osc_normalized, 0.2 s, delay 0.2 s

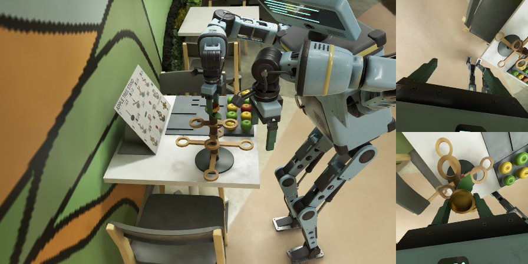R 488 -39 1023, 0 0 -100, -59 -81 0, 53. L 435 350 1176, 0 0 -100, 0 -100 0, 110. Base. Camera 726 1023 1749, -12 -78 -61, -98 20 -5

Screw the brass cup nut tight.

[-0.002, -0.001, 0.001, 0.002, 0.000, -0.007, -0.26, 0.000, 0.000, 0.000, 0.000, 0.000, 0.000, -1.00, 0.000, 0.000, 0.000]
